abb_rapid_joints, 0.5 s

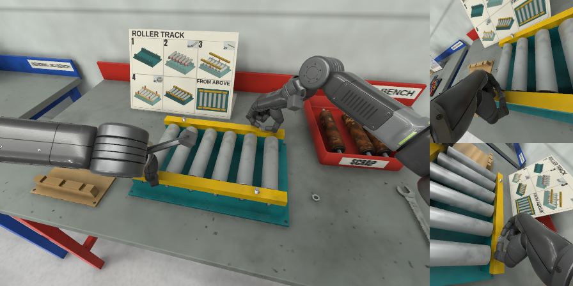R joints 92 17 -73 60 94 -66 -29, 636 -16 70, 0 0 -100, 37 93 0, 6, tips 17 30 106, 18 59 108, 6 43 74, -9 40 66, -21 39 60. L joints 116 56 -107 138 60 -96 112, 417 238 69, 0 0 -100, -85 -53 0, 6, tips 18 -32 107, 18 -62 108, 7 -44 74, -10 -40 66, -21 -39 60. Torso joints 191. Base. Camera 156 19 469, 70 16 -70, 20 -98 -3
T_ROB_R: MoveAbsJ [91.6,17.1,-73.0,60.1,94.0,-66.5,-29.3], vmax, fine, tool0;
T_ROB_R: g_MoveTo 6.4;
T_ROB_R: Set_thumb [17.3,29.9,106.0];
T_ROB_R: Set_index [18.3,59.2,107.6];
T_ROB_R: Set_middle [6.5,43.4,73.7];
T_ROB_R: Set_ring [-9.5,40.5,65.8];
T_ROB_R: Set_little [-21.4,38.9,59.7];
T_ROB_L: MoveAbsJ [116.0,56.3,-106.8,137.6,60.4,-95.9,112.5], vmax, fine, tool0;
T_ROB_L: g_MoveTo 5.9;
T_ROB_L: Set_thumb [17.5,-31.8,106.8];
T_ROB_L: Set_index [17.9,-61.9,107.6];
T_ROB_L: Set_middle [6.6,-43.6,74.1];
T_ROB_L: Set_ring [-10.3,-40.3,66.1];
T_ROB_L: Set_little [-21.0,-38.8,59.9];
Set_torso [191.0];
Set_base [0.0,0.0,0.0];

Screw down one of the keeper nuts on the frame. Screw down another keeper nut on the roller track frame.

T_ROB_R: MoveAbsJ [92.2,20.1,-76.0,68.3,85.8,-61.8,-10.1], vmax, fine, tool0;
T_ROB_R: g_MoveTo 0.0;
T_ROB_R: Set_thumb [17.8,37.0,103.9];
T_ROB_R: Set_index [19.5,52.3,104.5];
T_ROB_R: Set_middle [6.5,43.4,68.4];
T_ROB_R: Set_ring [-10.4,40.4,60.5];
T_ROB_R: Set_little [-19.8,39.0,54.4];
T_ROB_L: MoveAbsJ [116.0,61.6,-106.8,139.1,57.4,-87.9,98.9], vmax, fine, tool0;
T_ROB_L: g_MoveTo 0.0;
T_ROB_L: Set_thumb [17.5,-36.2,104.1];
T_ROB_L: Set_index [19.1,-53.2,104.8];
T_ROB_L: Set_middle [6.7,-43.7,68.6];
T_ROB_L: Set_ring [-10.3,-40.2,60.7];
T_ROB_L: Set_little [-20.0,-39.9,54.4];
Set_base [0.0,-0.1,0.0];
